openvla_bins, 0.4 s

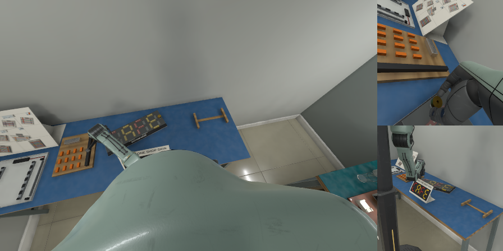R -586 112 872, -1 51 86, -86 -44 26, 16, tips 21 32 148, 21 80 150, 8 54 83, -13 51 75. Base. Camera 863, 0 -51 -86

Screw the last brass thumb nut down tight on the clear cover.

128 128 128 128 128 128 2 115 137 128 140 119 128 128 128 128 128 128 128 128 128 128
